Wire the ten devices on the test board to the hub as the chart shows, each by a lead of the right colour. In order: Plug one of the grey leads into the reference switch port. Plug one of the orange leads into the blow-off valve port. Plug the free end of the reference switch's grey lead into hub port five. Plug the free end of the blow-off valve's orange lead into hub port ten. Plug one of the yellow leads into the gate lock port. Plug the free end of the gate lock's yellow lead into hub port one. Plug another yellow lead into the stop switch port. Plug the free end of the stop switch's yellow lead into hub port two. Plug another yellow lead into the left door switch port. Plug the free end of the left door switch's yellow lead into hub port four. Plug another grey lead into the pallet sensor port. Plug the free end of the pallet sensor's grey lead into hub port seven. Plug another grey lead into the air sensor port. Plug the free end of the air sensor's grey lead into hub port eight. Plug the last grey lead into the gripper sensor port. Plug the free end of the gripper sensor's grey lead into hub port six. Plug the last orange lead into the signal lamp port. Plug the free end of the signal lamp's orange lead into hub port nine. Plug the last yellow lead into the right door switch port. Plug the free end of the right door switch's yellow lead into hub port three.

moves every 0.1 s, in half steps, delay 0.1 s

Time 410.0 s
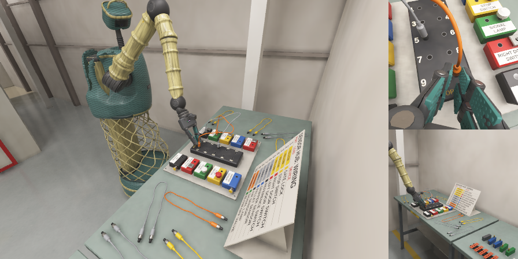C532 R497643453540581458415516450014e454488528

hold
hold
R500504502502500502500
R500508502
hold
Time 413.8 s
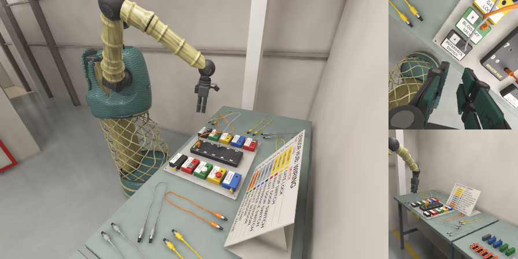C532 R507611491481598505491504400025e420484481

R546514561492458537500
R544518561490460537508
R544522565488460537500
R542528567484460535505e604556597
R538532568482460533500
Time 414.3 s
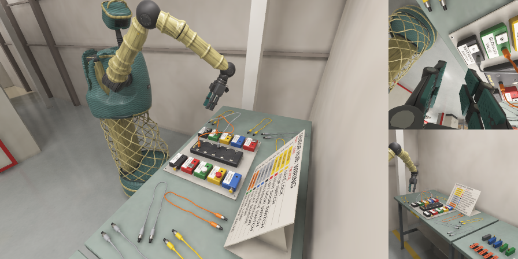C532 R520615509448584483532501405038e456498507

R536538566480460533505
R534546564478460533500
R530556560476460532505
R523564553476462528500
R515568543477466523500e552578591
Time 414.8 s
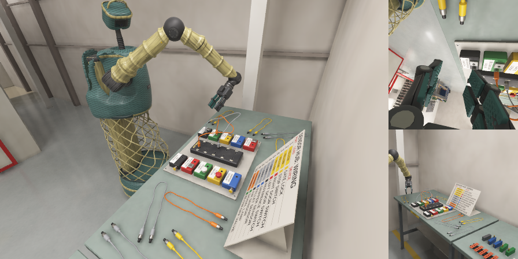C532 R530627526438559448564499423050e478517537

R508566528483474517500e538568564
R503554514489484509500e525550540
R500528504494492502500
hold
R500498500
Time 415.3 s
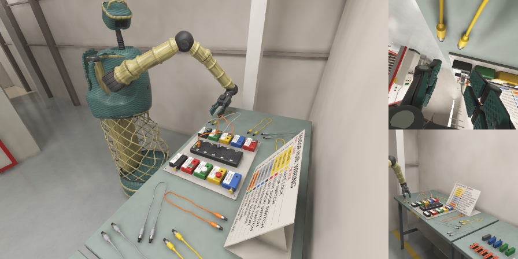C532 R532640531442545432576499435050e484528546

hold
R500510500500500500477
R500536500500500502500
R500554502
R500554502
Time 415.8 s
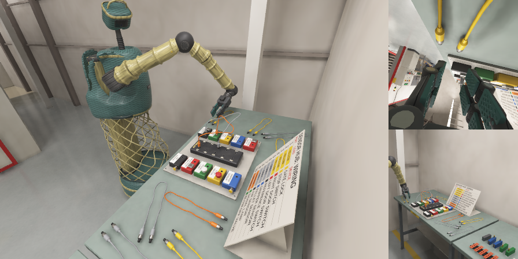C532 R532645532442545432576500435027e486534547

R500540500
R498528500
R498518500
hold
R500502500500500500473
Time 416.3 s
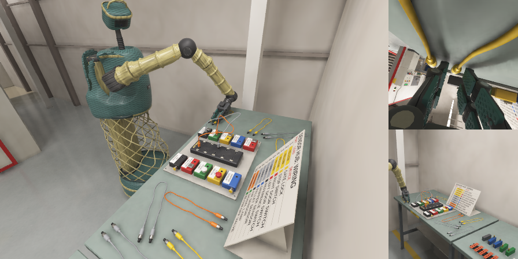C532 R532654532442545432576500435027e488538548

hold
hold
hold
hold
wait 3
R498478500502502498500e493480484
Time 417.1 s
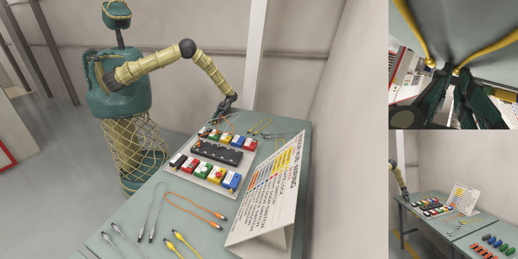C532 R532654532442544432576499435014e488539548

R498450498506504496500
R499418492513506489500
R499402486519510485500
R499394480521512481500e446398435
R498396474521512479500e439404426
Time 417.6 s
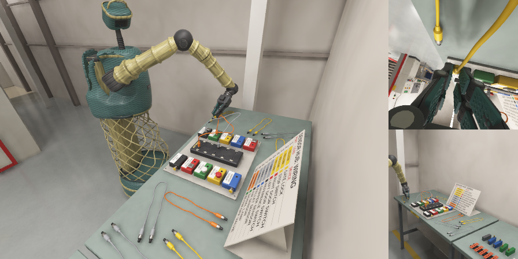C532 R532636529443556440573500431014e478518537

R498398470521512479500
R496398466523514478500
R497398460523514477500
R497400454522514475500e418430415
R495406448520512475500e416440411
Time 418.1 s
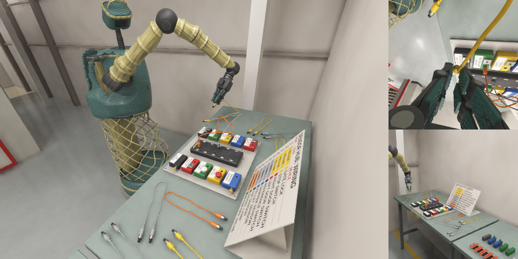C532 R531608520452578459564499423014e458496517

R496408444520512475500e412448413
R496414436520514473500e410458414
R497422428520514471500e410468412
R501438416520514471500e414482409
R502458406518514471500e418496407
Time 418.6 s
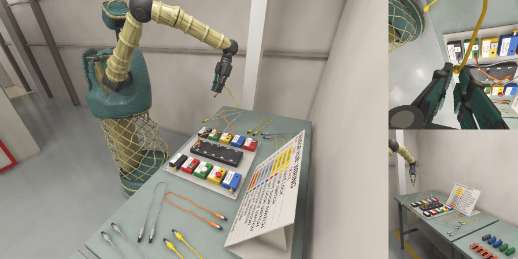C532 R530587505469593478555499417014e439486498

R506492403518514469500e428512404
R508524403518514467500e434526402
R511556415516514465500e442536406
R509578429516514465500
R510590443514514465500
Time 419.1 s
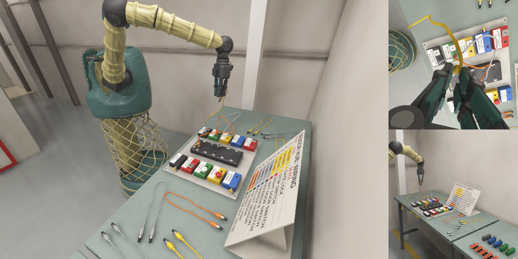C532 R531590478500600498542499409014e417493468

R509596457514514465500
R510602467512514465500
R510606475512512465500e478552443
R513606485510512467500e491550452
R511600491508512471500e504542470
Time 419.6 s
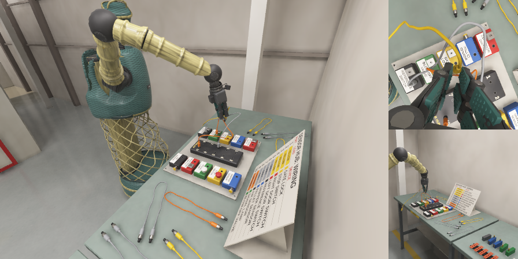C532 R534614467528596508531499405014e412503455

R512584499505508480500
R510564503503504486500
R508548503
R502538504
R500522502
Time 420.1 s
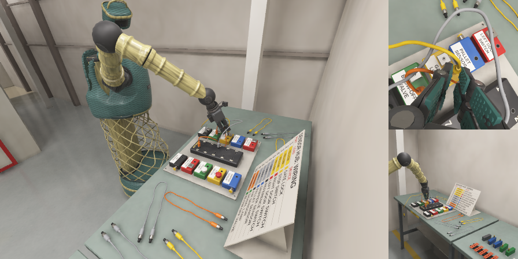C532 R537636466544589510525499403014e416512451

hold
hold
hold
R500500502
hold
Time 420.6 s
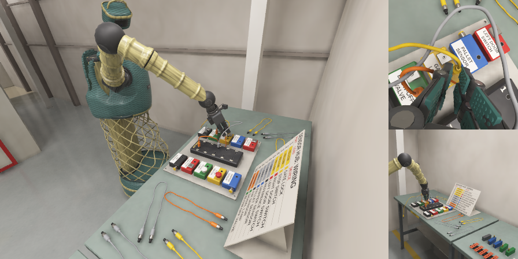C532 R537637466544589510525498403014e417513451

hold
hold
hold
hold
hold
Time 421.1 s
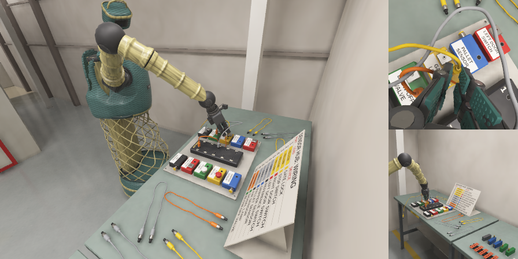C532 R537637466544589510525498403014e417512451

hold
hold
R498504502
R496508502
R498508500498500502500
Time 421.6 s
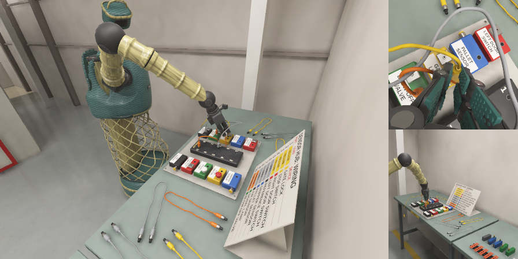C532 R537638466544589510525498403014e417513451

R500508500
R500510502500500500500
R498510502
R498510500
R500512500
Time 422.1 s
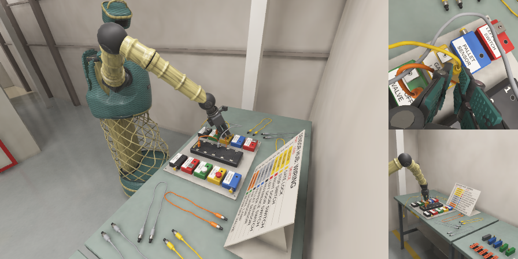C532 R537640466543590509525498403014e419513451

R500514500
R500516500
R500520500
R500522500
R500526500
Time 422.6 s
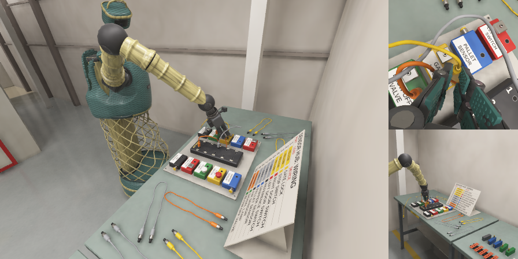C532 R537642466545589510525498403014e419514451

R500524500
R498528502
R498532502
R502502500500500504500
hold
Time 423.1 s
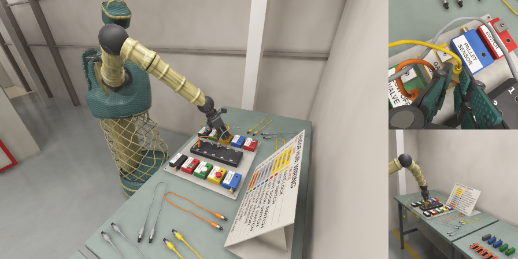C532 R537644466546588510525498403015e420514451

hold
R500494502
hold
hold
hold
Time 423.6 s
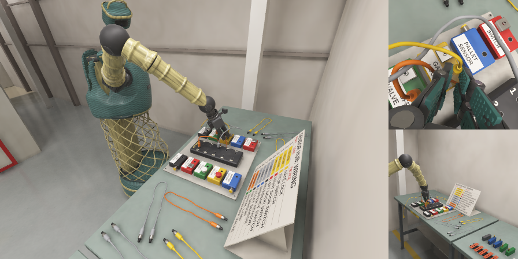C532 R537644466544589510525498403014e420514451

hold
hold
hold
hold
hold
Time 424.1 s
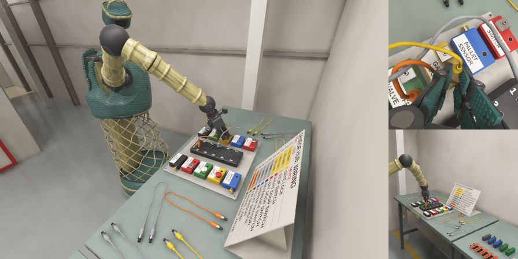C532 R537644466544589510525498403014e420515451

R498498502500500500500
hold
hold
hold
R500498502
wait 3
R500498502500500500511
hold
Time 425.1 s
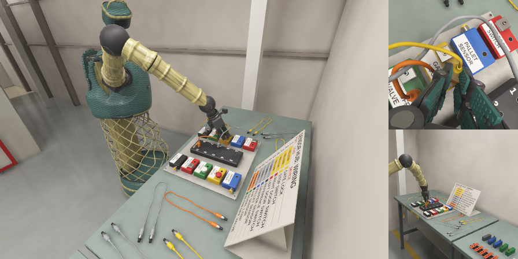C532 R537644466543590510525498403014e421515451

hold
hold
R494492500
R480464497
R466432494498500500500
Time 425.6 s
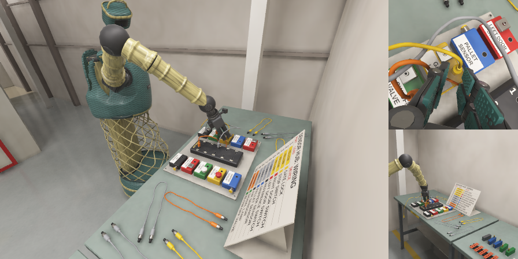C532 R537643466543590510525499403025e420514451

R457410493
R455402493500500502500
R456402495501506508500e426454505
R454406499499514512500e441442524
R449412517499518514500e453432541
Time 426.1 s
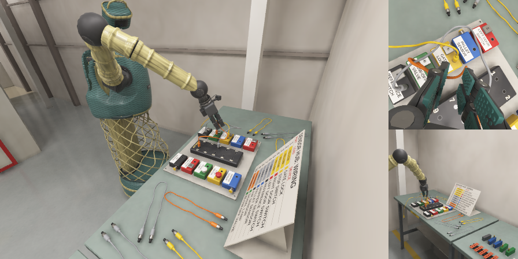C532 R526621464542590509523499403025e402503451

R440424538501520516500
R434450560501522518500
R433480574501522518500
R439506586503522516500
R444522590505522512500
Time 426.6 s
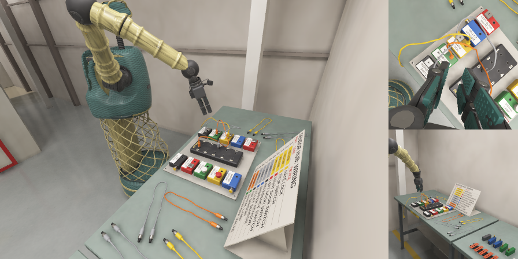C532 R509605477530595502503501400025e393480471

R448538590505524510500e529458574
R453548585507524508500e541464574
R459556581506524504500e551468581
R461562579504524502505
R463568575504522498500
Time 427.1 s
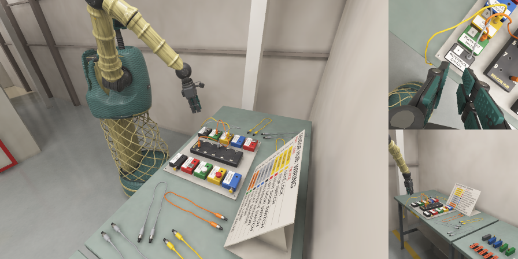C532 R497616498526597501483505402025e402471489

R466572570504522494507
R474574562503522492500
R478574558503520492505
R479578553501520490500
R483582547499522488505e614550645
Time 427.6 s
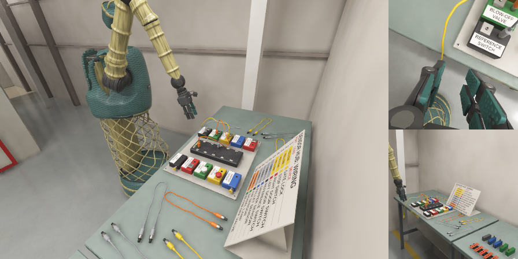C532 R489637518531595497462510408040e433471531

R489588543497522488500
R492594539497520486505
R498596530497518486500
R503594522495518488500e593604574
R507578512497514492500e572584521
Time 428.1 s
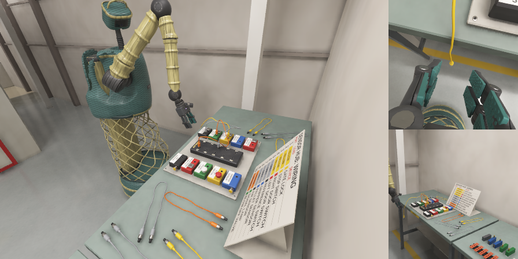C532 R487660527540591489448513416050e457490558

R508560503498506496500e551560483
R506536500e528532474
Re511514487
R500500502
hold
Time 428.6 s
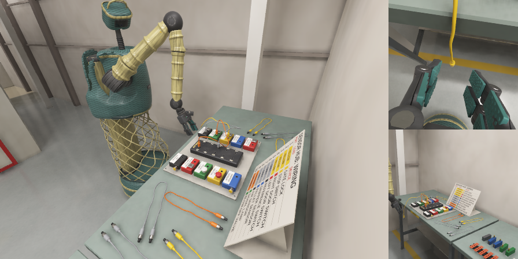C532 R489674529543589485443514419050e469504558

hold
hold
hold
R500498498
hold
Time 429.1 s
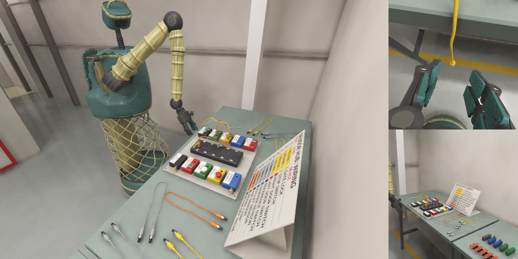C532 R489674529543589485443514419050e469504558

hold
hold
R506524506490500505500e514526537
R511548511482500507492e528552564
R515558513484500507500e534558532
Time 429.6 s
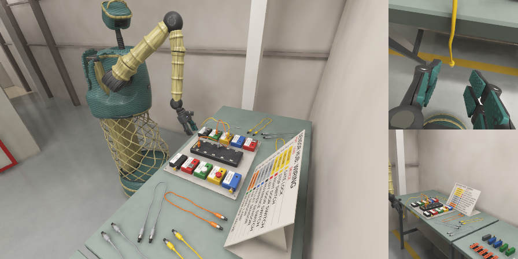C532 R490677529541589482443509418050e472509564

R516554507494500502487e533548478
R514548497e531542450
R513542491500500500492e527536446
R516532493e520530461
R512528495
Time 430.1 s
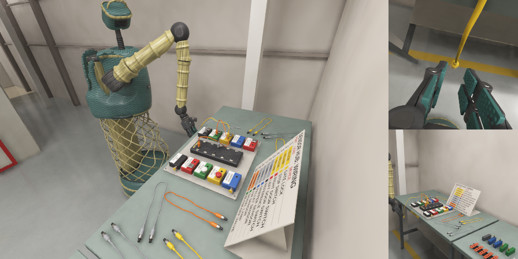C532 R493689529539589478443504418026e479518556

R510520495
R506514496
hold
hold
R500500500500500500474
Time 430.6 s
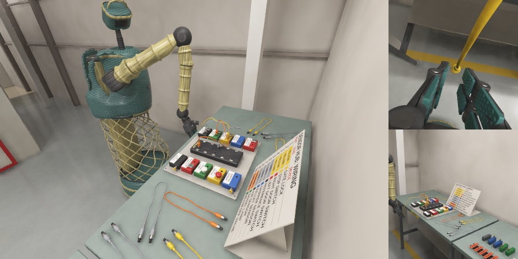C532 R496694528539589477443504418026e482523553

R500500500
hold
hold
hold
hold
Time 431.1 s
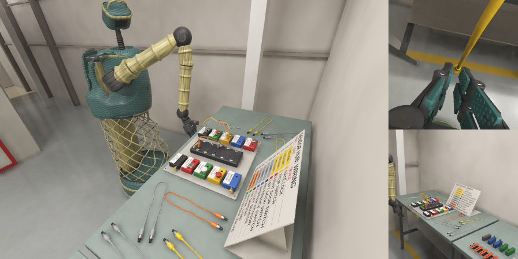C532 R496694528539589477443504418014e482523553

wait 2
R498458502
R496418502
R494394502
R494392502
R498392502
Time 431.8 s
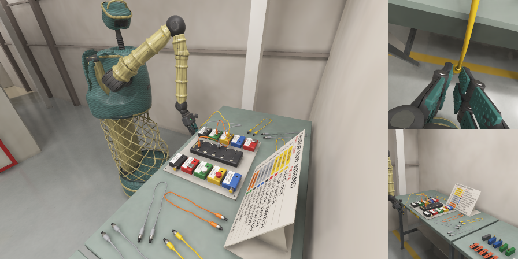C532 R495674529539589477443504418014e469503556

R498394502
R496394502502496504500
R498392500504492506500
R502394494505488508500
R505396488505486510500
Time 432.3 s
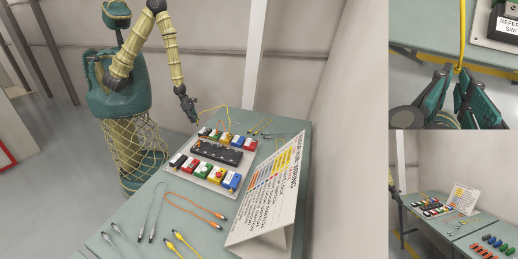C532 R494645528537591481447504415014e443477556

R509396481505486510500
R512396475505486510500
R514398467505486510500
R518402461503484510500
R521406453503484510500
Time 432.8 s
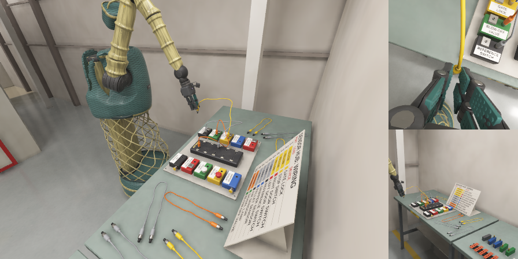C532 R496620522531594489457503410014e422464548

R523410446503486510500
R524414440501486508500
R526418436500484506500
R528424430500484506500
R531430424500484504500
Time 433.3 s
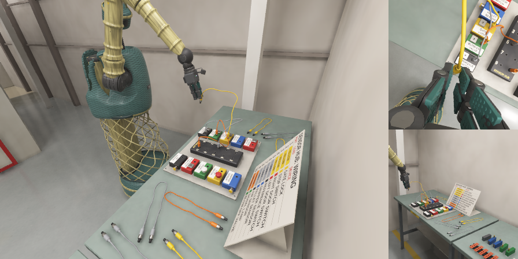C532 R502596507526597494470502404014e404458533

R533440418498484502500
R535448414498484502500
R536458411498484500500
R538468405498484498500
R540482403498484496500
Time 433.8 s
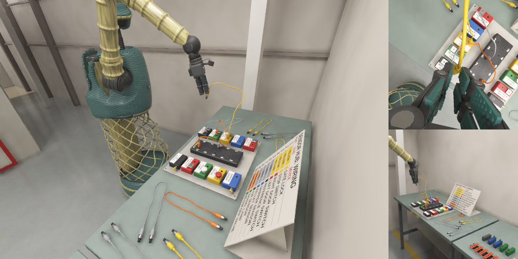C532 R512581481524597498487501401014e400462510

R542494403498484494500
R542510405498484494500
R542522407497486492500
R542538411497486490500
R541550417497486490500
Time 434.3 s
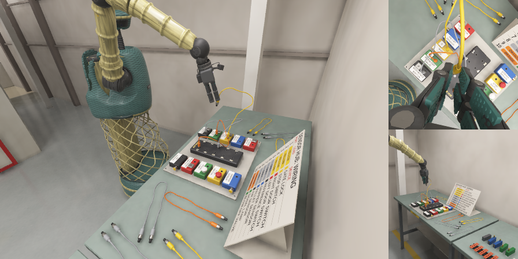C532 R522584457528596500500500400014e404470492

R539564425499484488500
R540572435499486488500
R536582444499486488500
R535586454499486486500
R532592464501486486500
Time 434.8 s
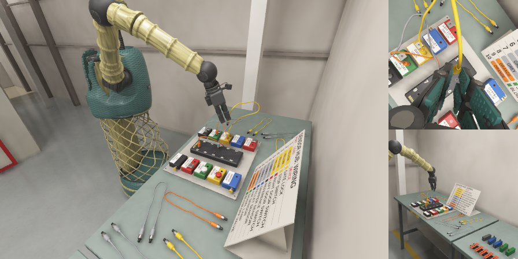C532 R533605437537593505515499401014e411492466

R528596474501488486500
R527596482501488488500
R525592490501490490500
R520574499501494492500
R514558503
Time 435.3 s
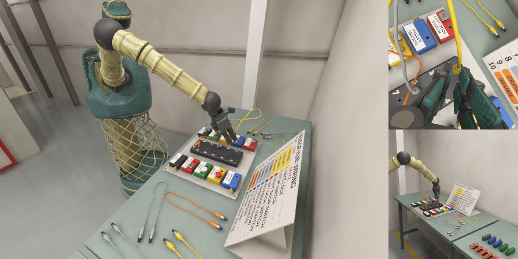C532 R539628431544589510525499403014e416509453

R508542505
R505532508
R500516506
R498504502
hold
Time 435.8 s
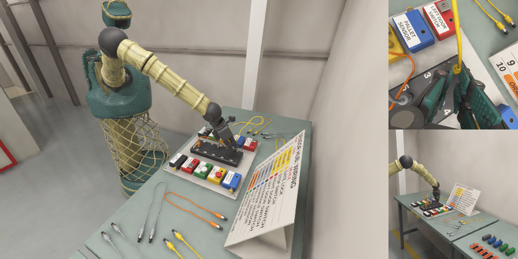C532 R541637431545589510525499403014e419517449

R500498502
hold
hold
hold
R500498504
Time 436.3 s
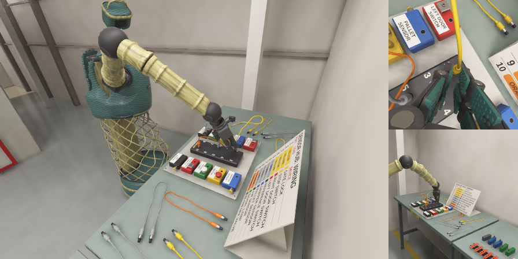C532 R541637431545589510525499403014e419517449

hold
hold
R498498502
hold
R500500502
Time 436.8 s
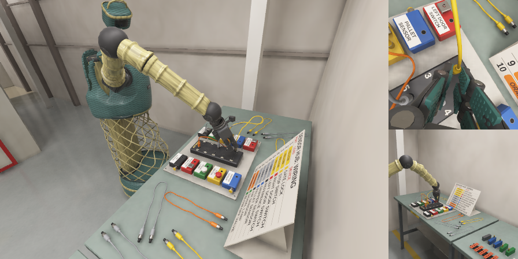C532 R541637432545589510525499403014e419516449

R500504500498500498500
R498508500
R498508500
R498508502
R500508502
